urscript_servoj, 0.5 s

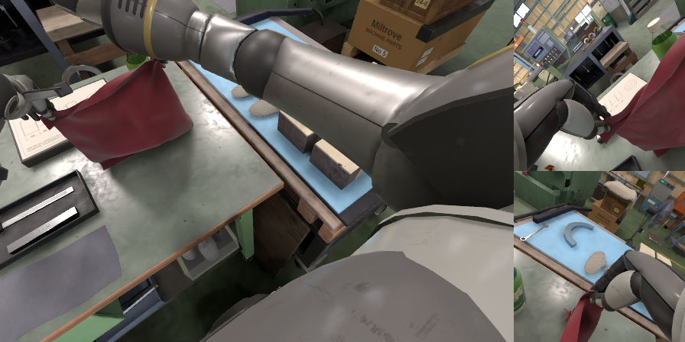R joints 83 12 -55 63 15 -113 118, 748 -166 990, 26 0 -97, 3 -100 1, 0, tips 9 30 105, 15 40 105, 4 41 105, -10 38 102, -23 39 92. L joints 67 25 -51 97 16 -77 51, 718 82 971, 26 0 -96, -96 0 -26, 0, tips 12 -30 105, 20 -42 106, 4 -42 105, -10 -39 103, -23 -40 92. Torso joints 222. Camera 190 -41 1307, 44 -32 -84, -59 -81 0
servoj([1.4554, 0.2165, -0.9640, 1.0996, 0.2662, -1.9787, 2.0677]) # right
rq_move(255) # right
set_thumb([0.009, 0.030, 0.105]) # right
set_index([0.015, 0.040, 0.105]) # right
set_middle([0.004, 0.041, 0.105]) # right
set_ring([-0.010, 0.038, 0.102]) # right
set_little([-0.023, 0.039, 0.092]) # right
servoj([1.1707, 0.4383, -0.8976, 1.6858, 0.2749, -1.3480, 0.8839]) # left
rq_move(255) # left
set_thumb([0.012, -0.030, 0.105]) # left
set_index([0.020, -0.042, 0.106]) # left
set_middle([0.004, -0.042, 0.105]) # left
set_ring([-0.010, -0.039, 0.103]) # left
set_little([-0.023, -0.040, 0.092]) # left
set_torso([0.222])

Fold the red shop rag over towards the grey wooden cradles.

servoj([1.3204, 0.3545, -0.9893, 1.3390, 0.2974, -2.0117, 2.1581]) # right
rq_move(254) # right
set_thumb([0.015, 0.051, 0.096]) # right
set_index([0.017, 0.029, 0.100]) # right
set_middle([0.004, 0.036, 0.103]) # right
set_ring([-0.010, 0.039, 0.102]) # right
servoj([1.0660, 0.4408, -0.9681, 1.7805, 0.1593, -1.3615, 0.9932]) # left
rq_move(253) # left
set_thumb([0.015, -0.052, 0.096]) # left
set_index([0.017, -0.032, 0.101]) # left
set_middle([0.004, -0.036, 0.103]) # left
set_ring([-0.010, -0.039, 0.102]) # left
set_little([-0.023, -0.041, 0.092]) # left
